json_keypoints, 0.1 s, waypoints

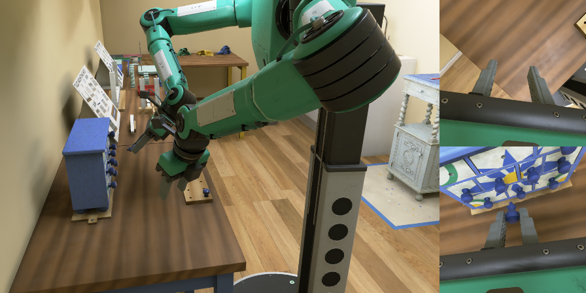R 517 -18 162, 69 4 -72, 3 -100 -3, 20. L 390 297 185, 29 -31 -90, -74 -68 0, 46. Base. Camera 343 1092 625, -7 -92 -39, -100 7 1
{"right": {"points": [433.4, -22.8, 248.8, 516.0, 2.6, 163.1, 517.1, -37.7, 161.7]}, "left": {"points": [355.4, 334.8, 293.5, 365.7, 274.8, 184.9, 414.4, 319.5, 185.0]}, "base": [0.0, 0.0, 0.000]}

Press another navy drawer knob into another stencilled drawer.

{"right": {"points": [438.2, -31.3, 249.2, 528.2, -7.1, 172.0, 530.7, -37.3, 171.4]}, "left": {"points": [355.1, 334.2, 293.6, 366.0, 274.4, 185.0, 414.1, 319.8, 185.0]}, "base": [0.1, -0.1, 0.000]}
